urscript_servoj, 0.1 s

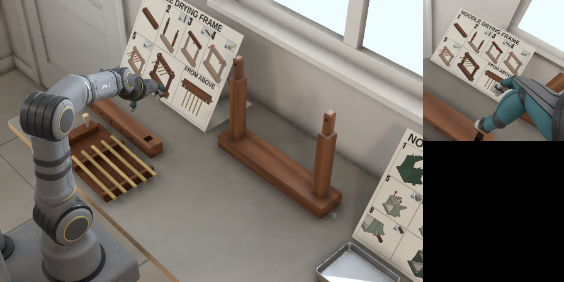R joints 0 -1 28 120 -17 18 51, 459 220 148, 7 33 -94, 100 -4 6, 63, tips 13 1 105, 18 77 105, 4 78 106. Torso joints 431. Base. Camera -356 -970 1280, 49 56 -67, 74 -67 -2
servoj([-0.0050, -0.0199, 0.4816, 2.0923, -0.2959, 0.3103, 0.8843])
rq_move(55)
set_thumb([0.013, 0.001, 0.105])
set_index([0.018, 0.077, 0.105])
set_middle([0.004, 0.078, 0.106])
set_torso([0.431])
set_base([0.000, 0.000, 0.0000])

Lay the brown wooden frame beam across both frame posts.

servoj([-0.1394, 0.1201, 0.5902, 1.9438, -0.8072, 0.5601, 1.3786])
set_thumb([0.013, 0.002, 0.105])
set_base([0.000, 0.000, -0.0001])
